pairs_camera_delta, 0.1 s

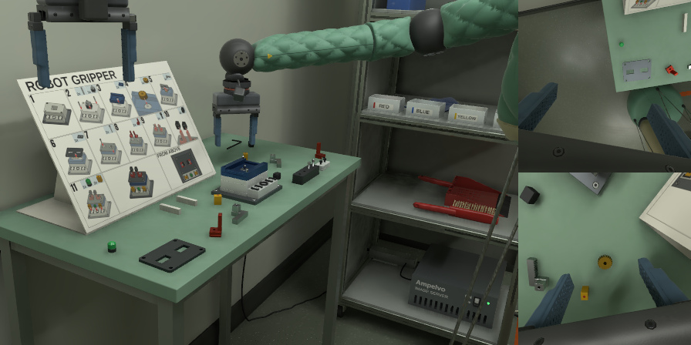R -61 -82 1344, -4 95 31, -94 7 -33, 80. L -240 -137 743, -4 95 32, 79 -16 59, 110. Base. Camera 1224, 4 -95 -32

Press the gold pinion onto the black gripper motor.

R: position x=-3 y=+19 z=+17 rotation rx=+0.6 ry=-4.8 rz=-1.4 | L: position x=+0 y=+0 z=+0 rotation rx=+0.0 ry=+0.0 rz=-0.1 | base forward=+0 left=+0 turn_left=+0.0
